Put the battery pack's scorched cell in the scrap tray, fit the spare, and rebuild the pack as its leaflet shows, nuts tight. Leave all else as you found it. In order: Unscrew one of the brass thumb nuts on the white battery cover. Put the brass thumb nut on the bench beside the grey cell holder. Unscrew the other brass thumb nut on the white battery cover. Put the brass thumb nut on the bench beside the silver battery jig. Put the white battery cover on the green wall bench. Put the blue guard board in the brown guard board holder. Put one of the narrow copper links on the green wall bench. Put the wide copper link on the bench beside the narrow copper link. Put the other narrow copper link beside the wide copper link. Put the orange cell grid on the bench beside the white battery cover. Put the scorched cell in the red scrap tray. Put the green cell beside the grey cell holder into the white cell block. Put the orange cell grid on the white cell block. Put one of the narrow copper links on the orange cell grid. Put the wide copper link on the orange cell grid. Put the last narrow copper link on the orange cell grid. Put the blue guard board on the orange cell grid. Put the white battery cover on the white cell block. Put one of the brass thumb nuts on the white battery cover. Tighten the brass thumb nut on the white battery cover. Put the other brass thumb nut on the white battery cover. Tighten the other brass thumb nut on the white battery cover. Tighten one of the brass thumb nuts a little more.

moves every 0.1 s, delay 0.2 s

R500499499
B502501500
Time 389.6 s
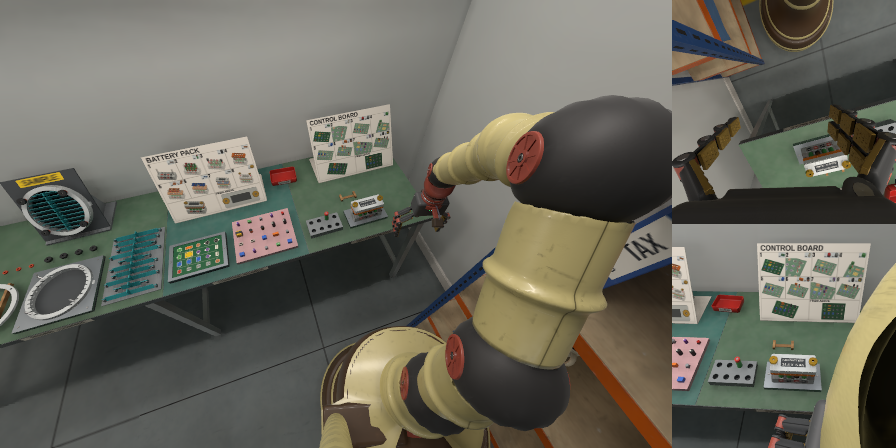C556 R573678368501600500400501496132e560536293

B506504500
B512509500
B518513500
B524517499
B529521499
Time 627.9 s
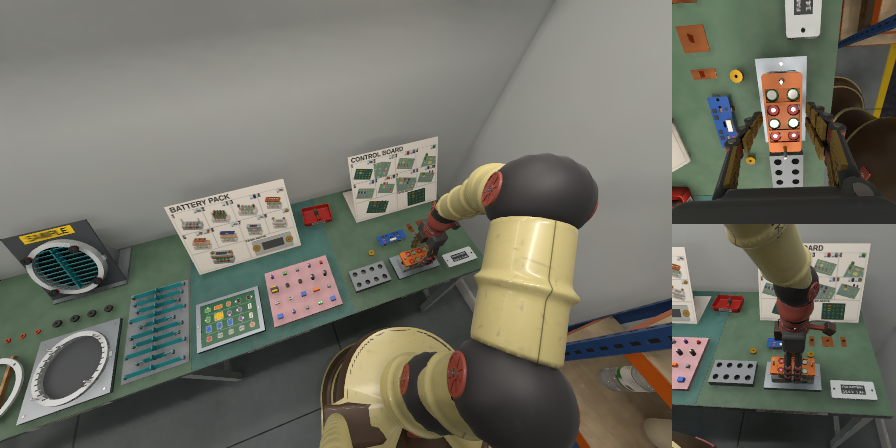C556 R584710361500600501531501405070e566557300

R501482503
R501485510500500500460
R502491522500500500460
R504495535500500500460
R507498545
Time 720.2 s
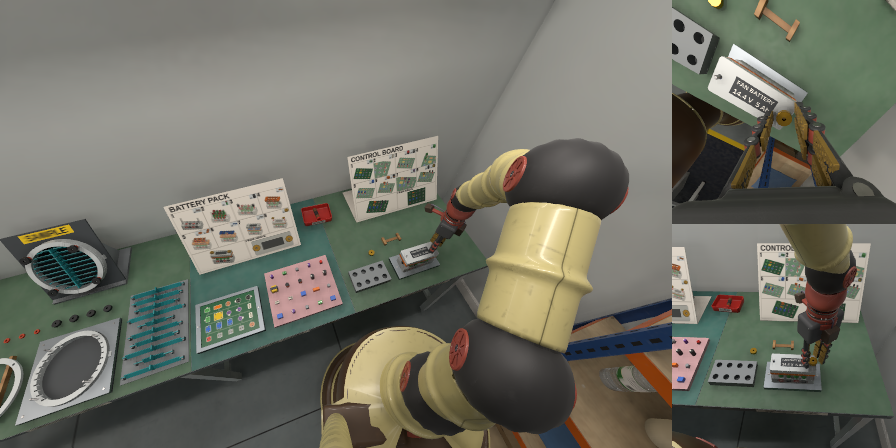C556 R599703367499600499543501590035e573554304

R500498499500446500500
R500498498500446500500
R499498499500446500500
R499499499500446500500
R499499499500446500500
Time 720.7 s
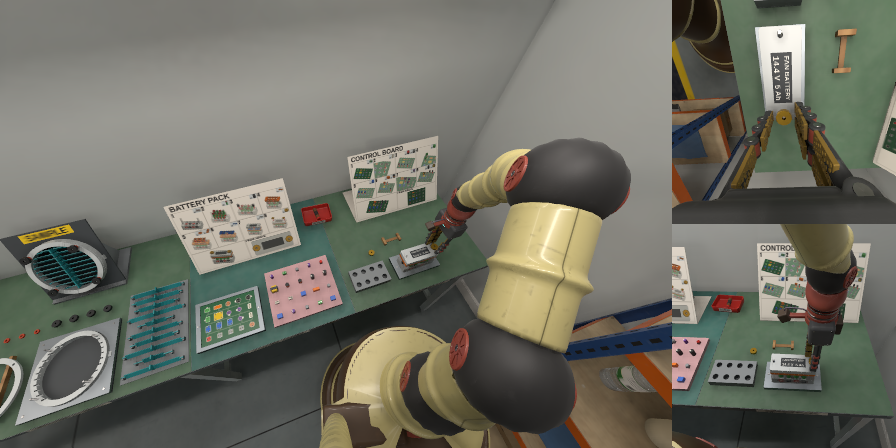C556 R599703367500600499452501588035e573554304

R500499499500446500500
R500498499500446500500
R500498499500446500500
R500498499500446500500
R499499499500446500500
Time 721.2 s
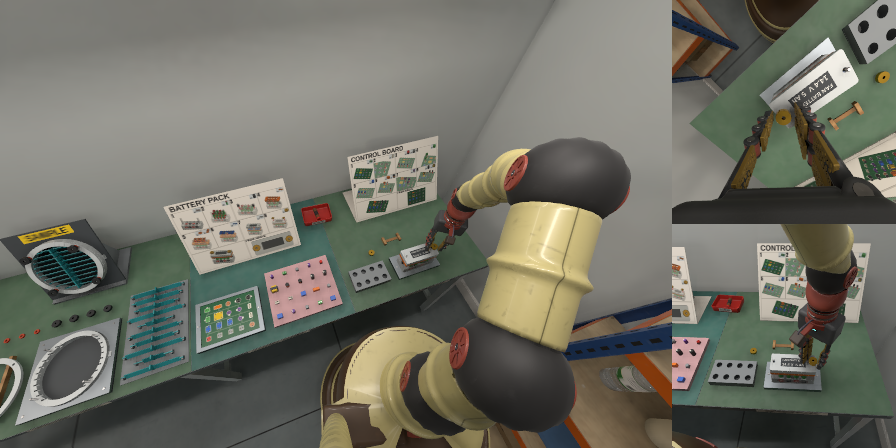C556 R598703368501600499401501512035e573554304

R499498499500446500500
R500498499500446500500
R500498499500446500500
R500499499501446500500
R499499500501446500500
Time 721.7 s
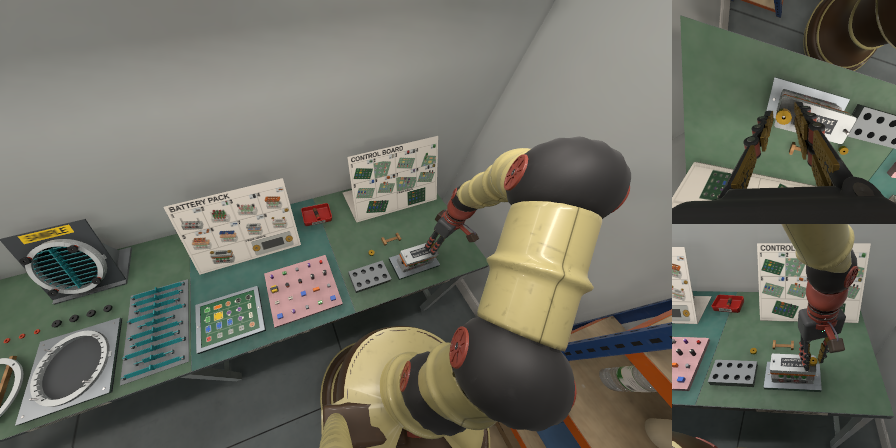C556 R598703367501600500433500426035e573554304

R499498499500446500500
R499498499500446500500
R499498499500446500500
R500498499501446500500
R500498499501447500500
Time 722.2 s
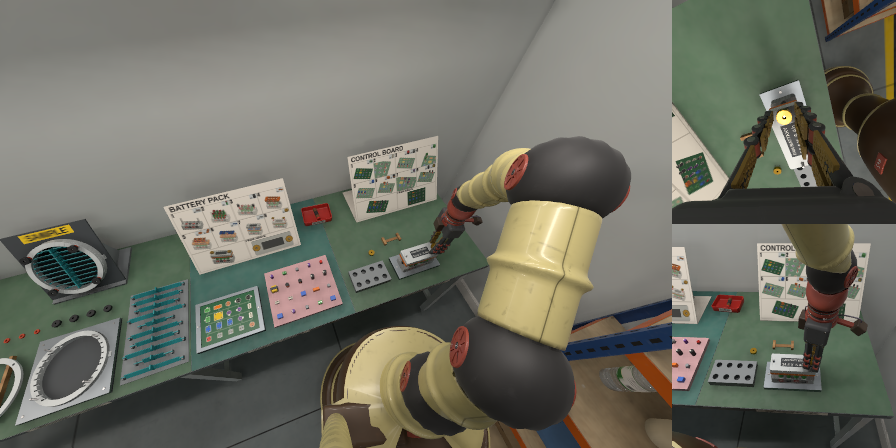C556 R598703366500600500521500402035e573554304

R500498499500455500500
R499499499500466500500
R499499500500480500500
hold
Re497505496
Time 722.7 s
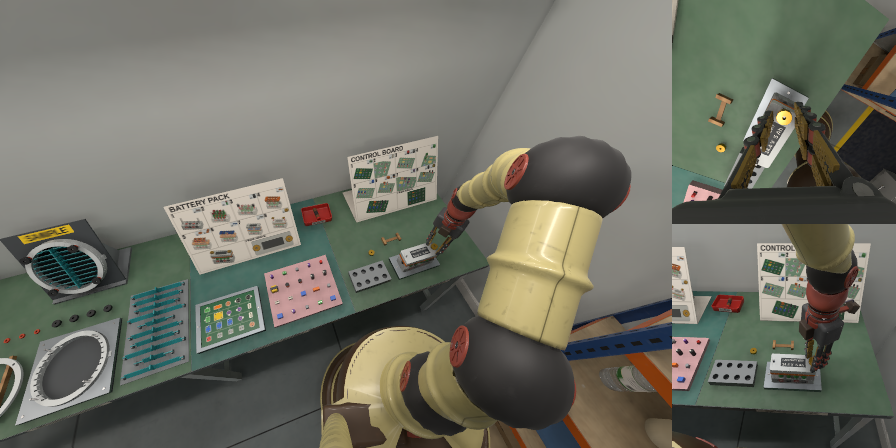C556 R598703366499600501579501438035e573554304

hold
hold
hold
hold
R500498499500499500480
hold
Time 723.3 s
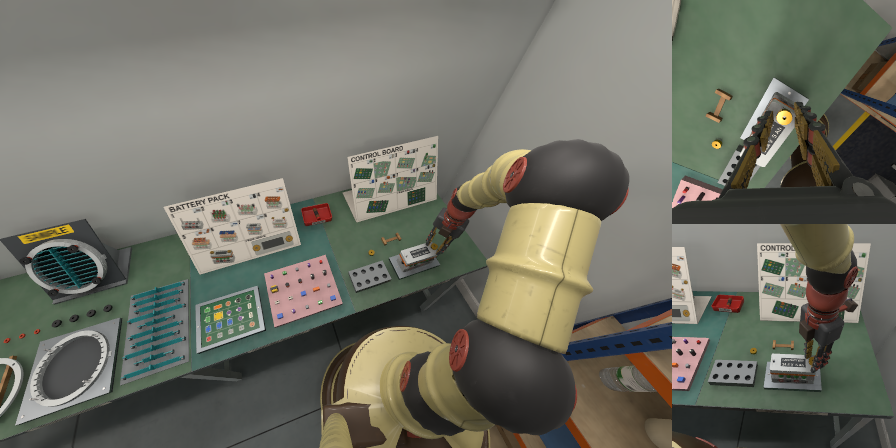C556 R598703366499600501579501439035e573554304

hold
hold
hold
hold
hold
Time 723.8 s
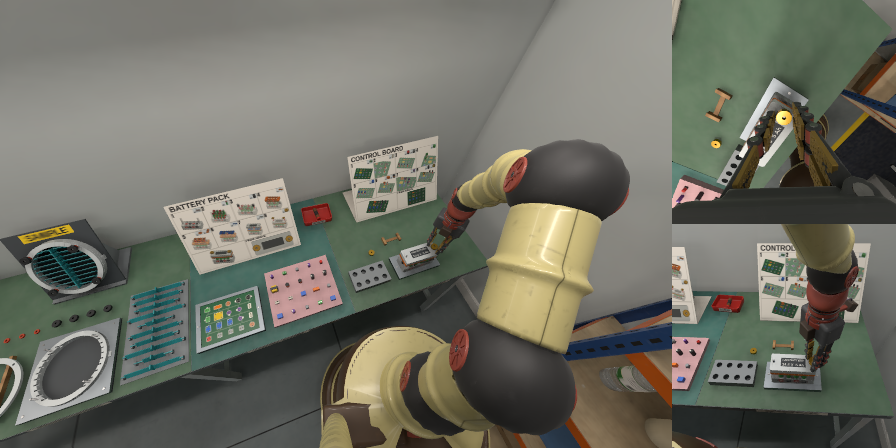C556 R598703366499600500580501440024e573554304

hold
hold
hold
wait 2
R499498499500512499500
R499498499500525499500
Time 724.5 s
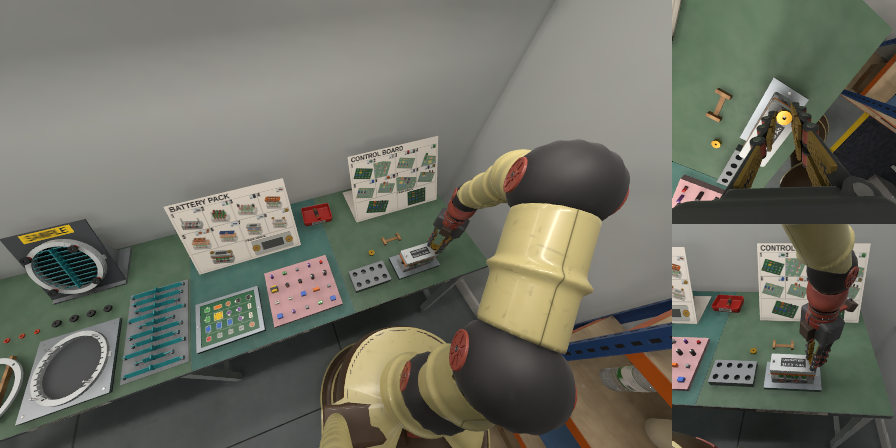C556 R598703366499600500580501440023e573554304

R499499499500539500500
R499499499500548500500
R499499499500553500500
R499499499500554500500
R499499499500554500500
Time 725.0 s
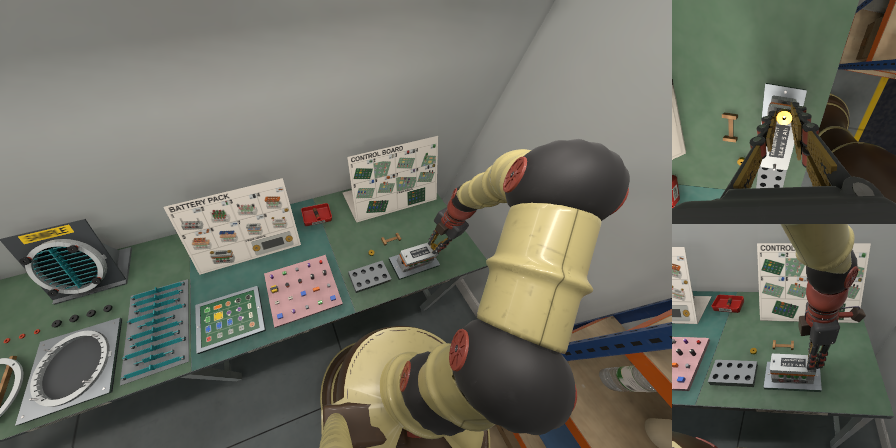C556 R598703366500600501534501406023e573554304

R499499499500554500500
R499498499500554500500
R499498499500555500500
R499498499500555500500
R499498499500554500500
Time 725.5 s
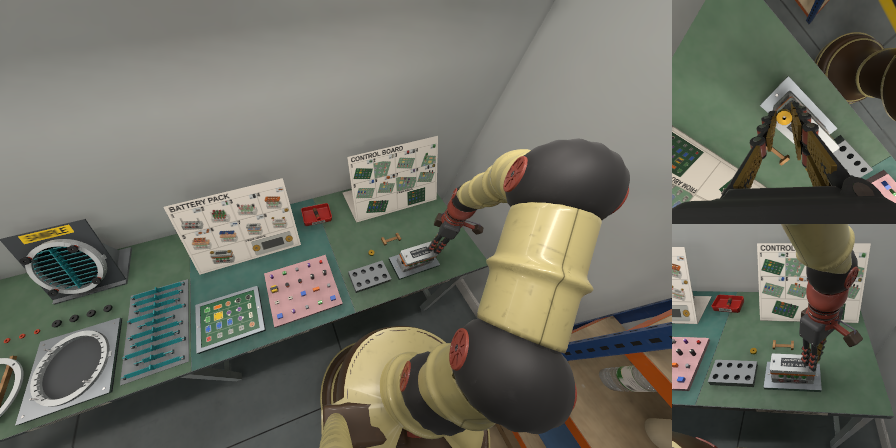C556 R598703367501600500443501418023e573554304

R499498499500554500500
R499498499500554500490
R499498499500554500500
R499498498500554500500
R499498498500554500500
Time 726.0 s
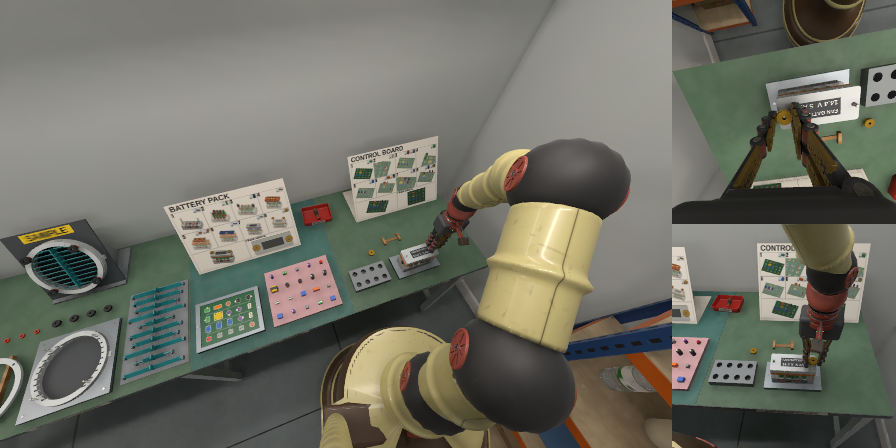C556 R598703368501600500400501499023e573554304

R498498498500554500500
R498498499500554500500
R499498499500554500500
R499498499500554500500
R499498499500555500500
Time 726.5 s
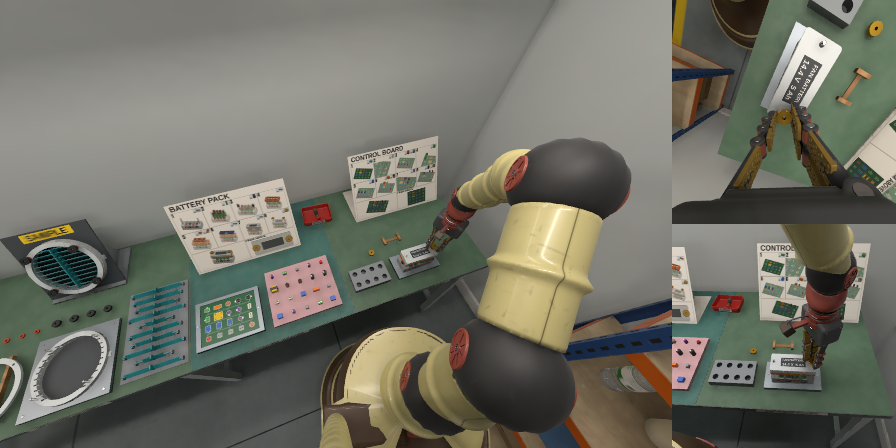C556 R599703367500600499441501581023e573554304

R499498499500555500500
R499499499500554500500
R499499499500554500500
R499499499500554500500
R499499499500554500500
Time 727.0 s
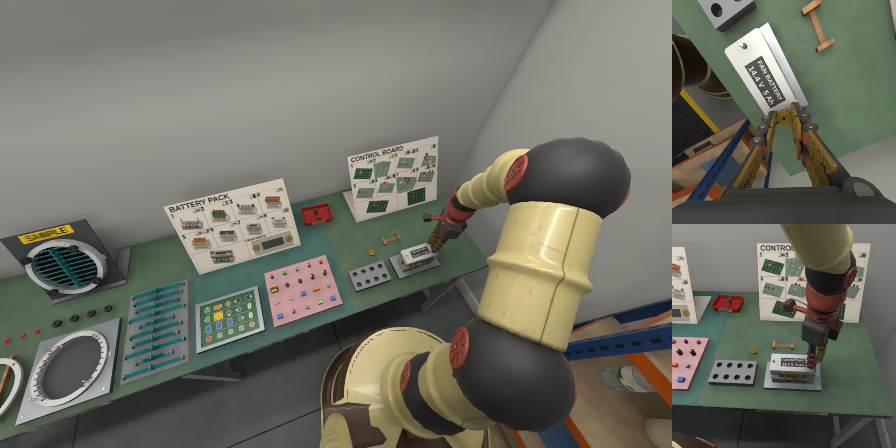C556 R599703367500600499532501595023e573554304

R499498499500554500500
R499498499500554500500
R499498499500553500500
R499498499500545500500
R500498499500534500500
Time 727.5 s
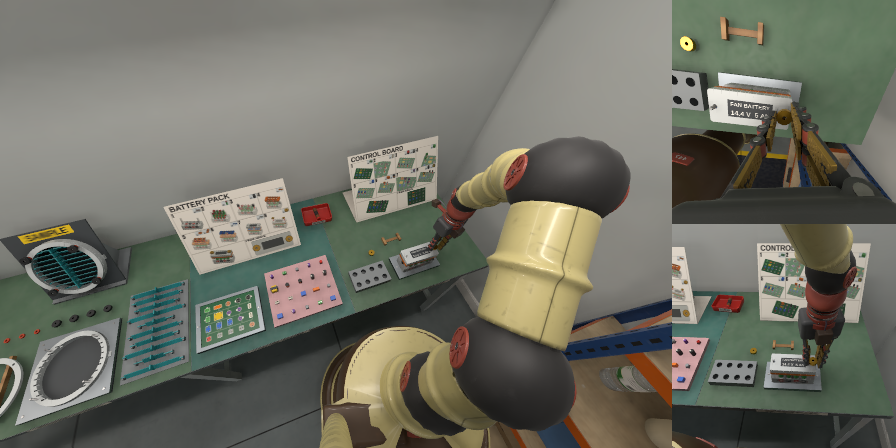C556 R599703366499600500596501529023e573554304

R500498499500520500500
hold
R499498499500502500500
hold
hold
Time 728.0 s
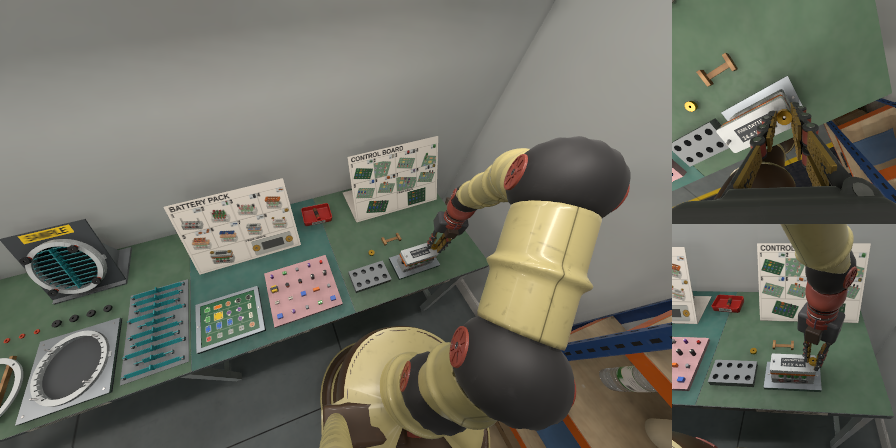C556 R599703366499600500599501487023e573554304

R499498499500500500514
R499498499500500500512
hold
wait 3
R500498499
hold
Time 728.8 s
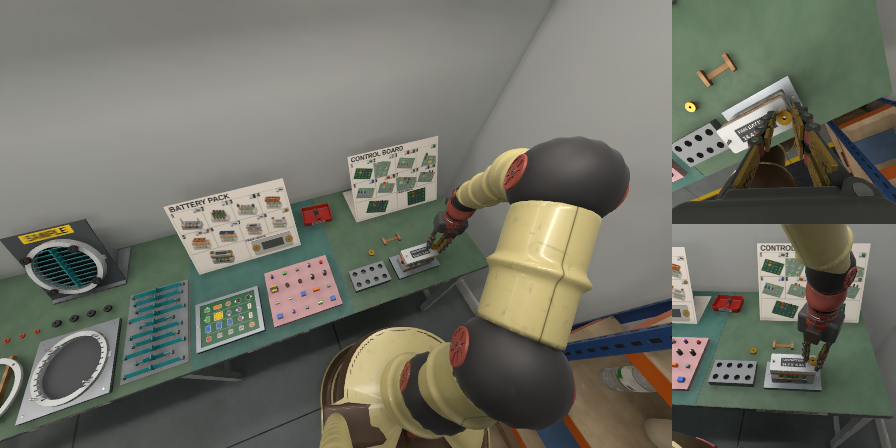C556 R598703366499600500599501487034e573554304

R500499499500498500500
R499498498500488500500
R499498498500476500500
R499498498501462500500
R499498499501452500500
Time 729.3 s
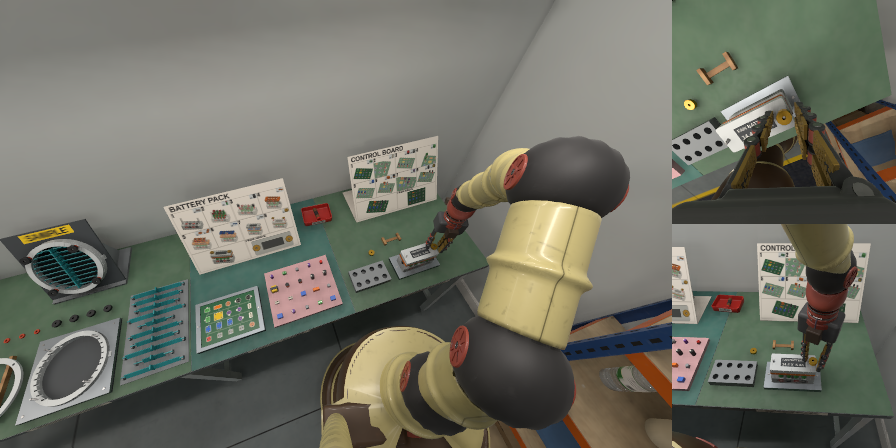C556 R599703366499600500600501498035e573554304

R499498499500447500500
R500498499500446500500
R500499499500446500500
R500499499500446500500
R499499498500446500500
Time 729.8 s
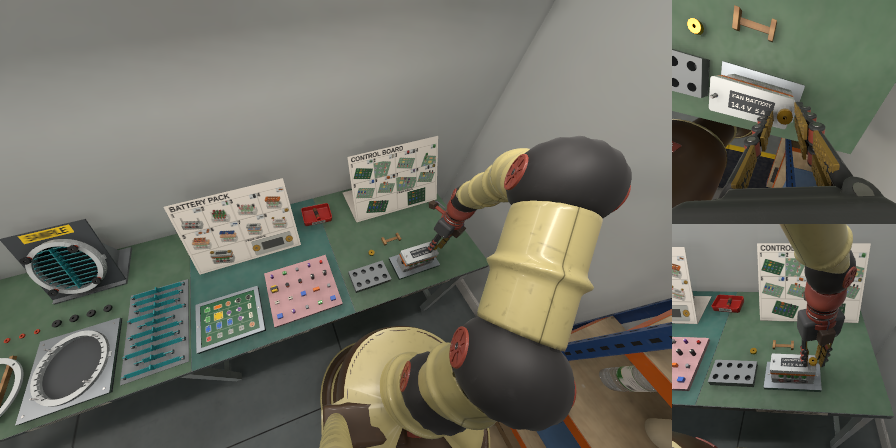C556 R599703366499600500567501574035e573554304

R499499498500446500500
R500498499500446500500
R500498499500446500500
R500498499500446500500
R499499499500446500500
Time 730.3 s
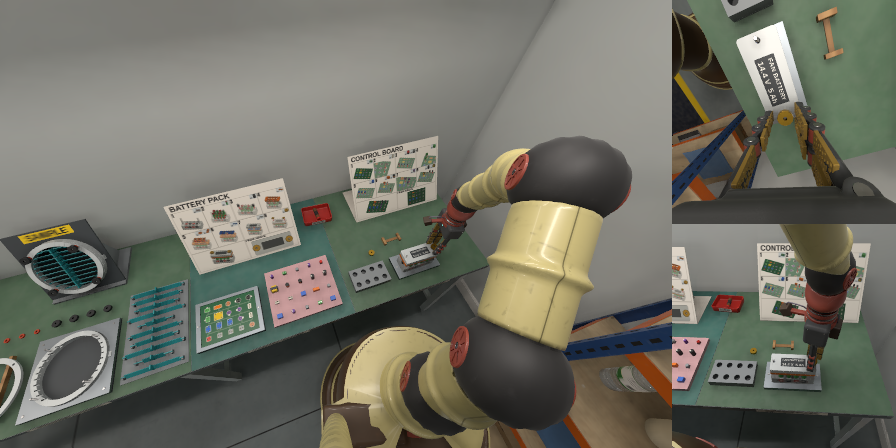C556 R599703367500600499478501598035e573554304

R500498500500446500500
R500498500500446500500
R500498500500446500500
R499499499500446500500
R499498499500446500500
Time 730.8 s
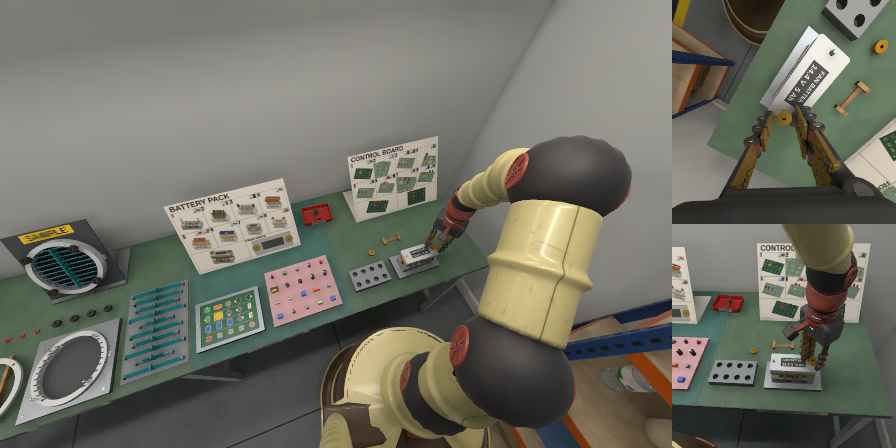C556 R598703368500600499408501539035e573554305

R500498499500446500500
R500498499500446500500
R500499499501446500500
R500499499501446500500
R500499499500446500500
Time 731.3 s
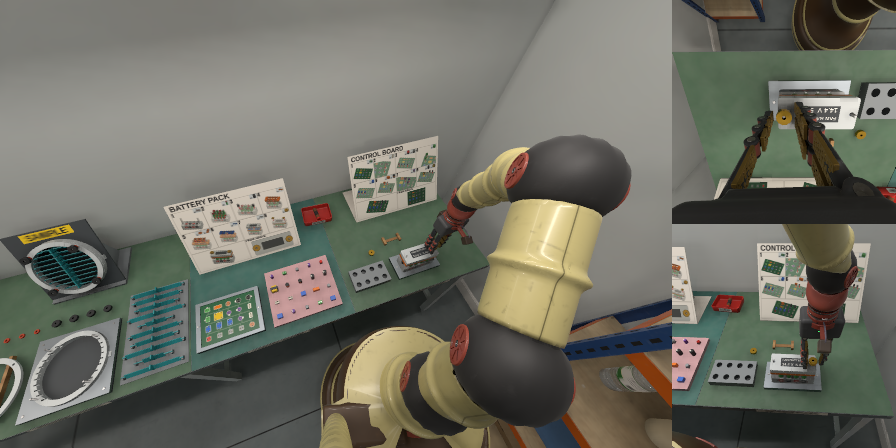C556 R598703367501600500415500448035e573554305

R499498500500446500500
R499498500500446500500
R499498499500446500500
R499498499500446500500
R499498499501446500500
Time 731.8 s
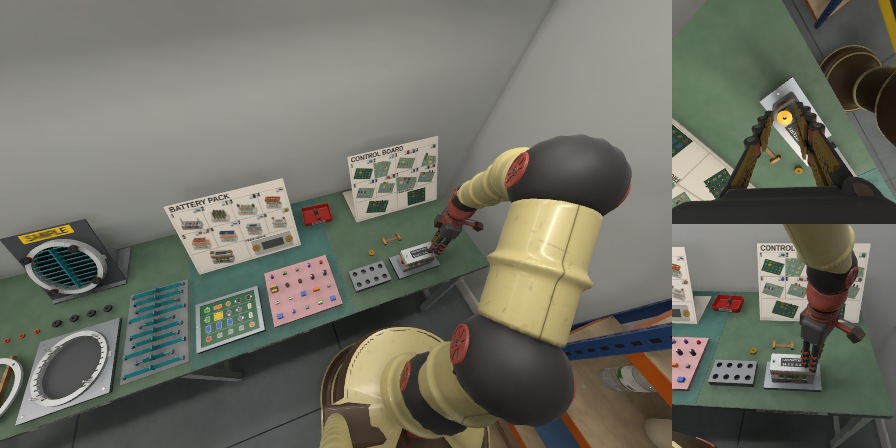C556 R598703367500600500493500400035e573554305

R499499499501447500500
R499499498500455500500
R499498499500466500500
R499498499500480500500
hold
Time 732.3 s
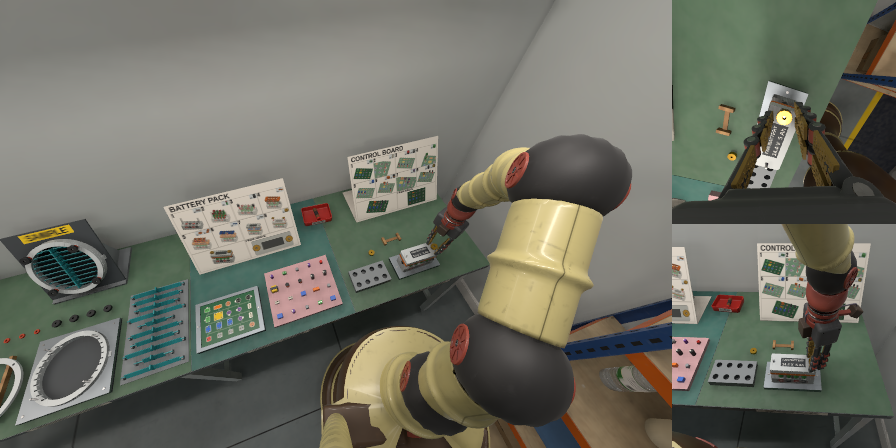C556 R598703366500600501572501430035e573553305

hold
hold
R500498499500500500480
hold
hold
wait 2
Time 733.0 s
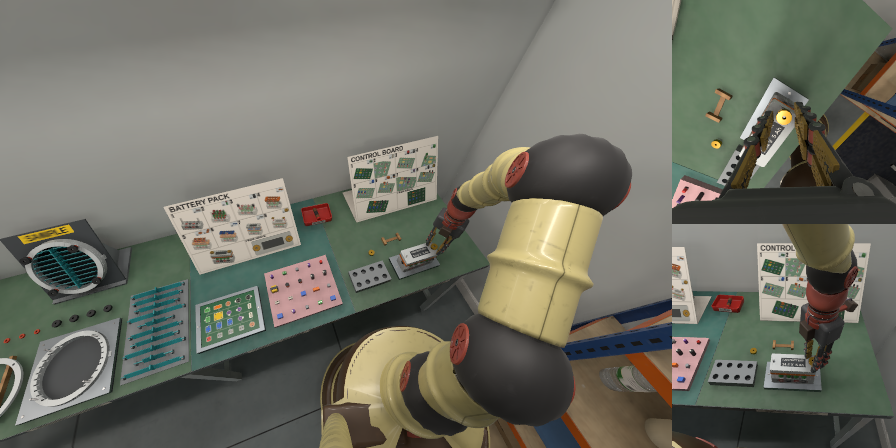C556 R598703366499600500580501440035e573553305

hold
hold
hold
hold
hold
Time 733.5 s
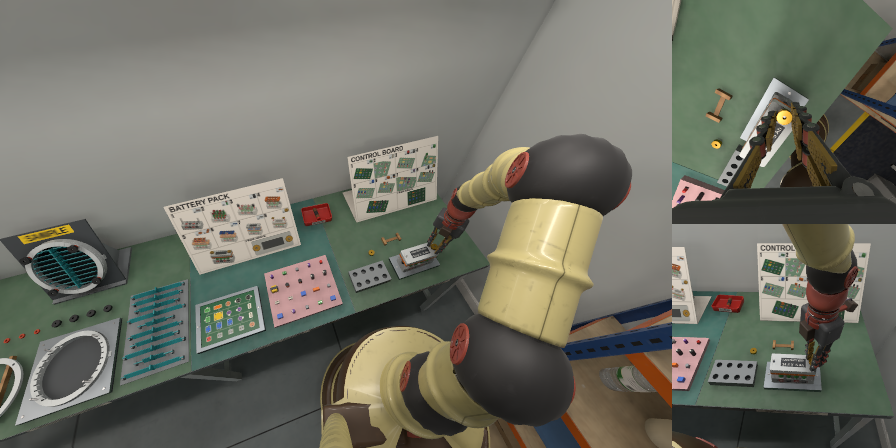C556 R598703366499600500580501440024e573553305

hold
hold
R499498499500511500500
R500498499500523500500
R500498499500536500500
R500498499500544499500
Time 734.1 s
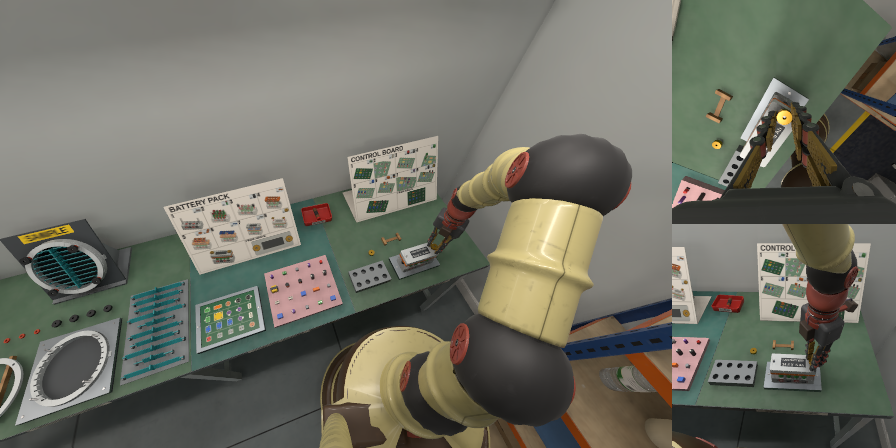C556 R598703366499600501573501432023e573553305

R500498499500549499500
R500498499500550500500
R500498499500551500500
R499498499500551500500
R499498499500550500500
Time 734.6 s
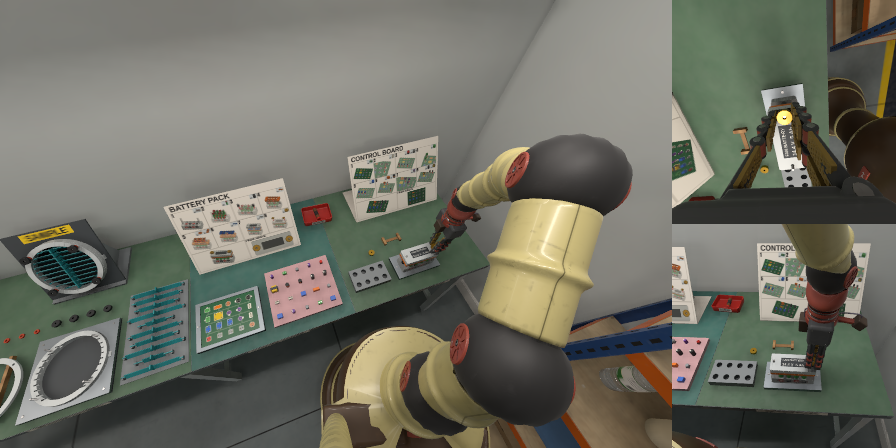C556 R598703367500600501503501400023e573553305

R499498499500550500500
R499498499500550500500
R499498499500551500500
R499498498500551500500
R499498498500550500500
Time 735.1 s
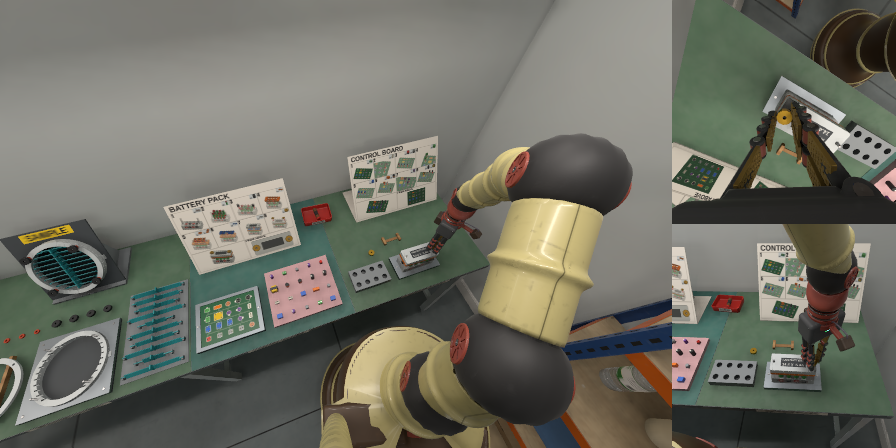C556 R598703367501600500425501434023e573553305

R499498498500550500500
R498499498500549500500
R498499498500542500500
R498498499500532500500
R498499499500518500500
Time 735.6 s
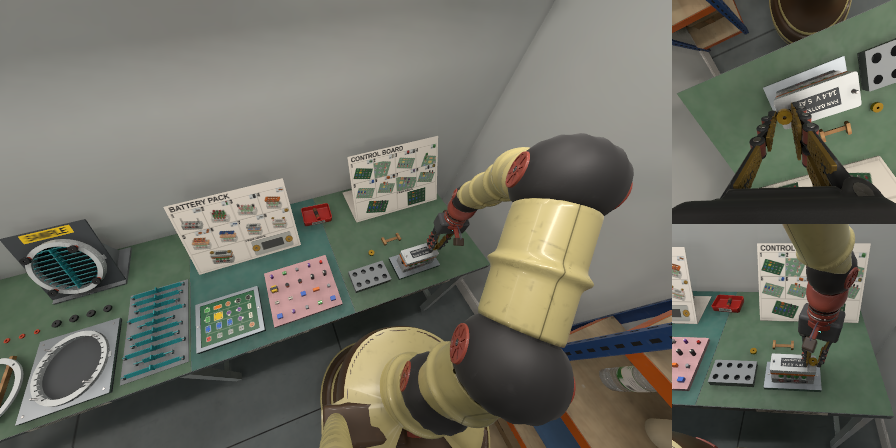C556 R598703368501600499401501516023e573553305

R498499499500507500500
R498499499500502500500
hold
hold
R499499499500510500500
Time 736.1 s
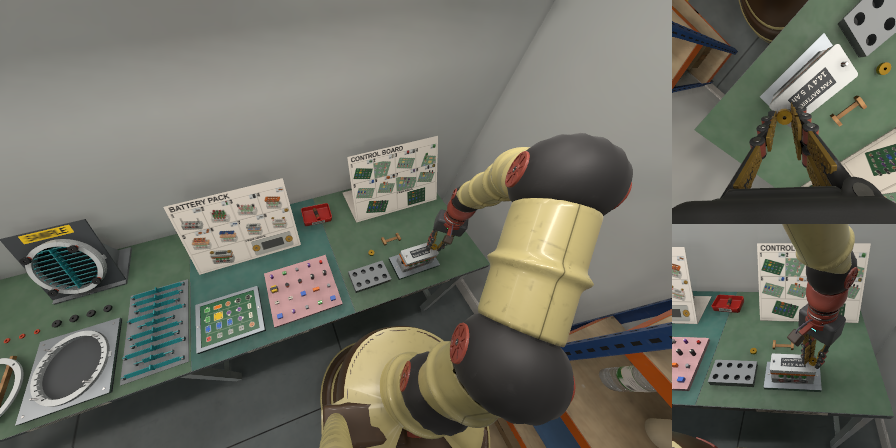C556 R598703368501600499408501538023e573553305

R499499498500522500500
R499499498500535500500
R499499498500543500500
R499499498500548500500
R499499498500550500500
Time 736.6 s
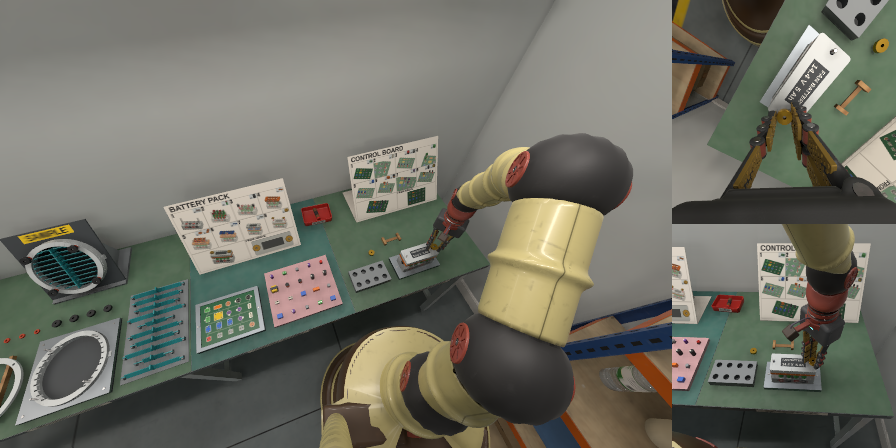C556 R599703368500600499427501568023e573553305

R498499499500550500500
R498499499500548500500
R499499499500540500500
R499499499500531500500
R499499499500518500500
